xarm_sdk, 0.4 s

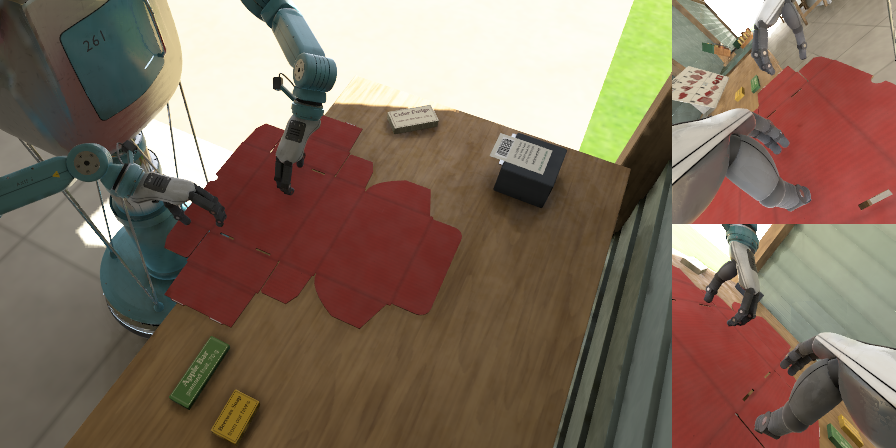R 354 -139 852, 37 10 -92, 90 21 39, 70, tips 15 4 124, 21 89 125, 4 89 125. L 446 57 823, 0 0 -100, -9 100 0, 60, tips 15 -9 125, 21 -84 125, 4 -84 125. Base. Camera 857 -576 1689, -26 52 -81, 90 43 0
right.set_servo_cartesian([353.9, -138.7, 852.1, 157.3, -0.8, 103.3])
right.set_gripper_position(619)
right.move_thumb(15.2, 4.5, 124.5)
right.move_index(21.3, 89.4, 125.2)
right.move_middle(4.1, 89.4, 125.2)
left.set_servo_cartesian([446.4, 56.6, 823.1, -180.0, -0.2, -174.8])
left.set_gripper_position(529)
left.move_thumb(15.1, -9.3, 124.6)
left.move_index(21.4, -83.9, 125.3)
left.move_middle(4.0, -84.3, 125.3)
base.move(0.0, 0.0, 0.0)

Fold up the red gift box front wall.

right.set_servo_cartesian([298.6, -99.4, 842.1, 145.5, -0.2, 108.2])
right.move_thumb(15.6, 4.2, 124.7)
right.move_index(21.2, 89.6, 125.2)
right.move_middle(4.1, 89.7, 125.2)
left.set_servo_cartesian([441.6, 28.4, 803.9, -179.9, 0.0, -180.0])
left.set_gripper_position(524)
left.move_thumb(15.3, -9.7, 124.5)
left.move_index(21.1, -83.3, 125.2)
left.move_middle(4.0, -84.8, 125.3)
base.move(-0.2, 0.0, 0.0)
